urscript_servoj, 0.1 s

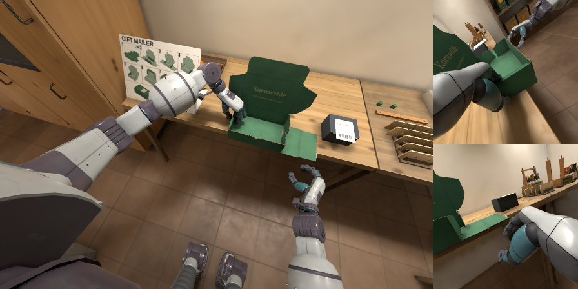R joints -6 13 -1 117 -33 -20 100, 541 -254 737, 72 40 -56, 62 -73 28, 40, tips 21 28 153, 30 88 154, 6 88 154. L joints 61 33 -44 86 82 -76 -61, 696 108 801, 0 -5 -100, 3 100 -5, 4, tips 22 -55 151, 30 -79 154, 7 -79 153. Torso joints 487. Base. Head 18 59. Camera 174 21 1436, 49 16 -86, 31 -95 0
servoj([-0.1127, 0.2256, -0.0254, 2.0431, -0.5767, -0.3482, 1.7479]) # right
rq_move(170) # right
set_thumb([0.021, 0.028, 0.153]) # right
set_index([0.030, 0.088, 0.154]) # right
set_middle([0.006, 0.088, 0.154]) # right
servoj([1.0658, 0.5779, -0.7641, 1.5071, 1.4387, -1.3287, -1.0572]) # left
rq_move(247) # left
set_thumb([0.022, -0.055, 0.151]) # left
set_index([0.030, -0.079, 0.154]) # left
set_middle([0.007, -0.079, 0.153]) # left
set_torso([0.487])
set_base([0.000, 0.000, 0.0000])
set_head([0.3127, 1.0369])

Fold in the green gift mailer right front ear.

servoj([-0.1105, 0.2234, -0.0259, 2.0424, -0.5761, -0.3500, 1.7482]) # right
set_index([0.030, 0.089, 0.155]) # right
set_middle([0.006, 0.089, 0.154]) # right
servoj([1.0631, 0.5771, -0.7704, 1.5021, 1.4265, -1.3238, -1.0614]) # left
rq_move(254) # left
set_thumb([0.024, -0.076, 0.141]) # left
set_index([0.029, -0.067, 0.150]) # left
set_middle([0.006, -0.072, 0.150]) # left
set_base([0.000, 0.000, 0.0003])
